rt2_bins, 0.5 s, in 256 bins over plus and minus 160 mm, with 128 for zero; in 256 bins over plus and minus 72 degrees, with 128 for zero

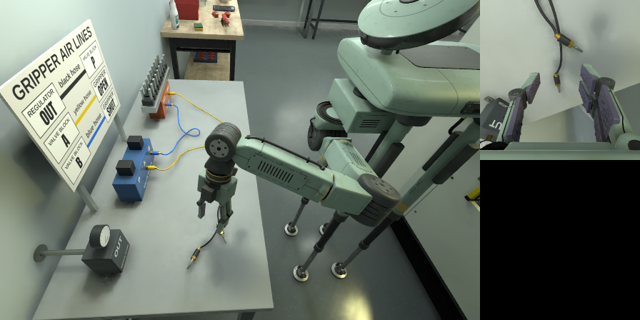R 631 304 954, 12 20 -97, -84 54 1, 58. Base. Camera 603 646 1536, -7 -70 -71, -100 4 6

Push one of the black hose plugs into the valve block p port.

0 150 150 110 128 126 138 131 128 128 128
